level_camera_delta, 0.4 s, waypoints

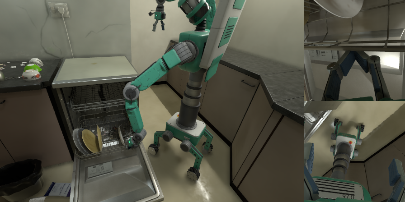R 63 140 1343, 0 100 0, 59 0 81, 116. L -149 955 820, -47 87 16, 82 36 43, 0. Base. Camera 1103, 2 52 85, 100 -5 0

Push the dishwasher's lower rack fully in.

R500500500500500500500 L465498598518501506500 B500500500
